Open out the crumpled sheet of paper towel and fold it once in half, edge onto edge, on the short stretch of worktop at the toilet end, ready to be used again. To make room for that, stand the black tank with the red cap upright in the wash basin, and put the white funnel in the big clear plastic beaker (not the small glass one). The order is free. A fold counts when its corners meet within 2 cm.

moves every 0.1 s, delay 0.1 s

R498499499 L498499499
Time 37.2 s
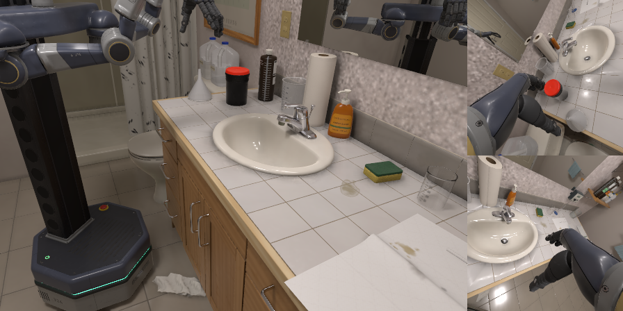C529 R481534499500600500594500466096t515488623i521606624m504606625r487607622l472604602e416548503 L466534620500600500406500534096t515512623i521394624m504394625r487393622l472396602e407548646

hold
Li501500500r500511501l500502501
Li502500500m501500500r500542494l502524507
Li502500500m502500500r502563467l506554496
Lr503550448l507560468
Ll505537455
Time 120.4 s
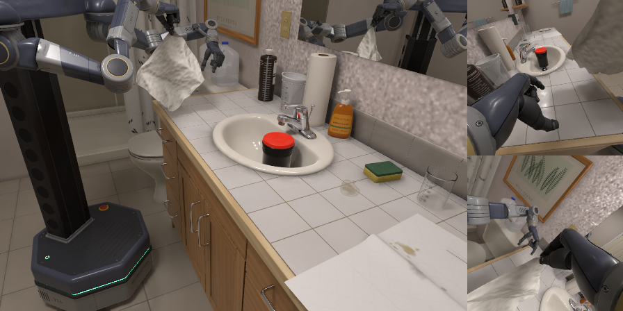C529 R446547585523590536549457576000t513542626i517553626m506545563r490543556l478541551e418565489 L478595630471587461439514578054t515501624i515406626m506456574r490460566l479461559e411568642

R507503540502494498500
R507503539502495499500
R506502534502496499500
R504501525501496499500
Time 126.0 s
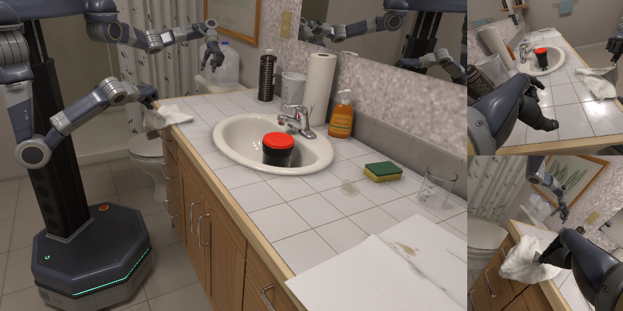C529 R425613548519586547531449580000t506547624i518542623m506547563r490542557l478541552e354620466 L478595630471587461439514578054t515501624i515406626m506456574r490460566l479461559e411568642

R503518513501500500500
R503515514501500499500m500498502
R503512512502500499500
R501507506
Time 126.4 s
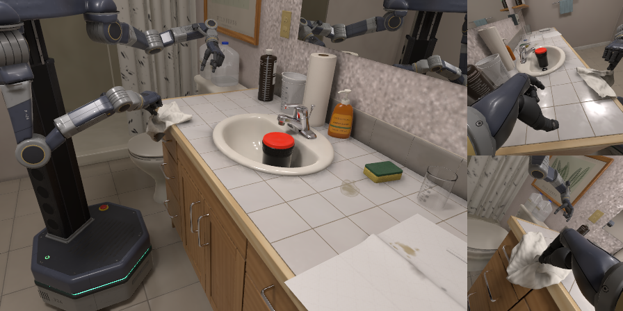C529 R427621554519585548531448580000t506547624i518542623m506546563r490542558l479541553e353621468 L478595630471587461439514578054t515501624i515406626m506456574r490460566l479461559e411568642

hold
hold
R499499499
hold
L498500498
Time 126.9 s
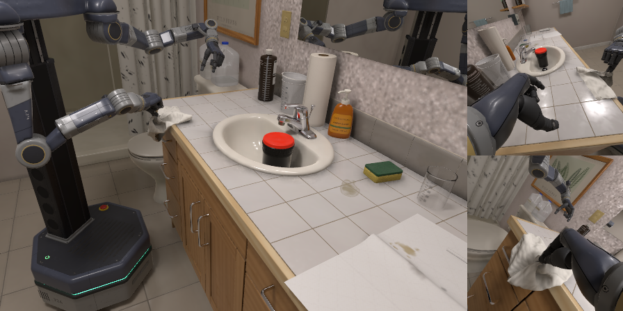C529 R428622555519585549531447579000t506547624i518542623m506546563r490542558l479541553e353621468 L478595630471587461439514578054t515501624i515406626m506456574r490460566l479461559e411568642

L494503490500500499500
L488506481500501498500
L481510471499502498500
L477514464499502498500e473529496
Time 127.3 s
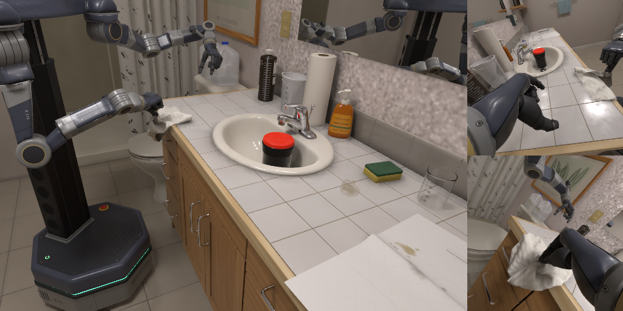C529 R428622555519585549531447579000t506547624i518542623m506546563r490542558l479541553e353621468 L475597624472588462440515579054t515501624i515406626m506456574r490460566l479461559e407572642

L475516460499502497500e471530494
L474516458498502497500e472531490
L473517457498502497500e474531486
L474517458498503497500e475529483
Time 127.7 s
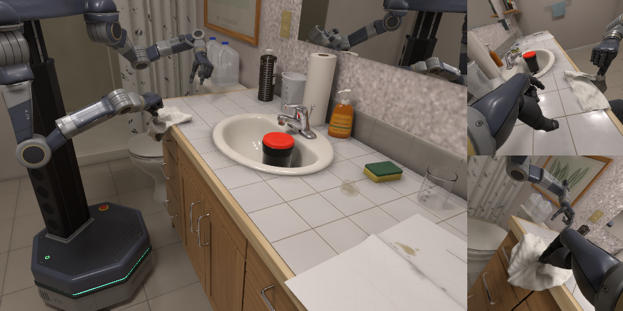C529 R428622555519585549531447579000t506547624i518542623m506546563r490542558l479541553e353621468 L464605606474588461443519580054t515501624i515406626m506456574r490460566l479461559e395586639

L474516458498503497500e477528481
L475516460499502497500e478526479
L479516467499502498500e481522480
L484517476499501498500
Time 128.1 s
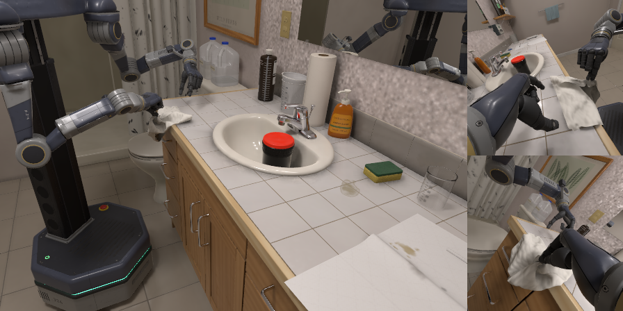C529 R428622555519585549531447579000t506547624i518542623m506546563r490542558l479541553e353621468 L454612588477589460447523582054t515501624i515406626m506456574r490460566l479461559e384598630

L489519485e489518480
L492520492e495520475
L494520497500501500500e499519474
L496517498e500515478
